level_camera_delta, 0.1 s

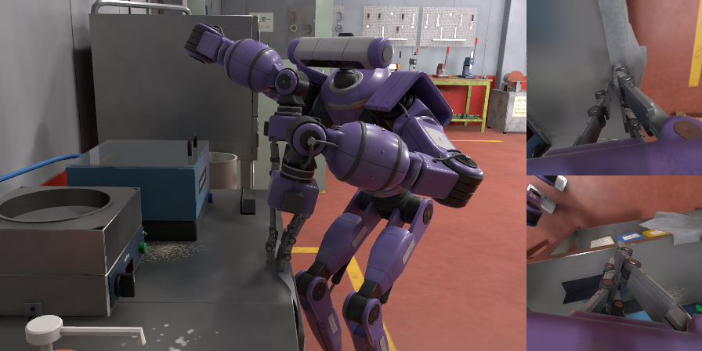R 58 329 1201, -6 98 -17, -33 -18 -93, 0. L 31 402 910, -21 98 0, 98 21 0, 11. Camera 425, 0 25 97, 100 -1 0

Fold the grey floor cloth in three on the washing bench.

R500500500500500500500 L500503500500500500501
